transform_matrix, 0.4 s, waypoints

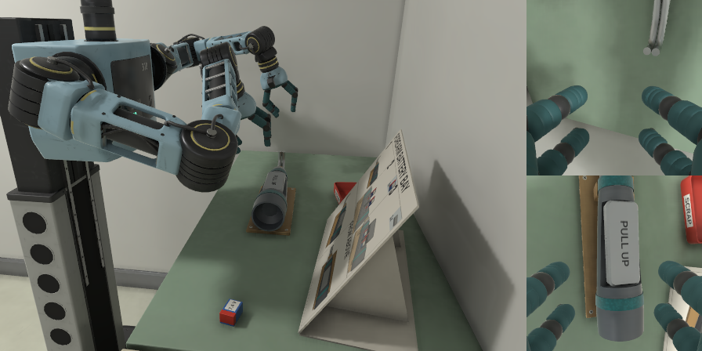R 363 112 991, 29 31 -91, 96 -5 29, 64, tips 19 -40 131, 19 40 131, -19 40 131, -19 -40 131. L 427 397 1018, 34 15 -93, -94 3 -35, 39, tips 19 28 131, 19 -27 131, -19 -28 131, -19 28 131. Base. Camera 490 -813 1269, -10 92 -37, 99 11 1
right matrix: -0.047 0.955 0.293 0.363 0.950 -0.047 0.307 0.112 0.307 0.293 -0.905 0.991; gripper: 0.064; thumb: 0.019 -0.040 0.131; index: 0.019 0.040 0.131; middle: -0.019 0.040 0.131; ring: -0.019 -0.040 0.131
left matrix: 0.029 -0.938 0.345 0.427 -0.988 0.025 0.153 0.397 -0.152 -0.345 -0.926 1.018; gripper: 0.039; thumb: 0.019 0.028 0.131; index: 0.019 -0.027 0.131; middle: -0.019 -0.028 0.131; ring: -0.019 0.028 0.131
base: 0.000 0.000 0.000

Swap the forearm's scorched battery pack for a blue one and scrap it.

right matrix: -0.048 0.955 0.294 0.362 0.950 -0.048 0.308 0.111 0.308 0.294 -0.905 0.992
left matrix: 0.030 -0.938 0.346 0.426 -0.988 0.026 0.154 0.396 -0.153 -0.347 -0.925 1.018; thumb: 0.019 0.028 0.130; index: 0.019 -0.028 0.131
base: 0.021 0.039 -0.016
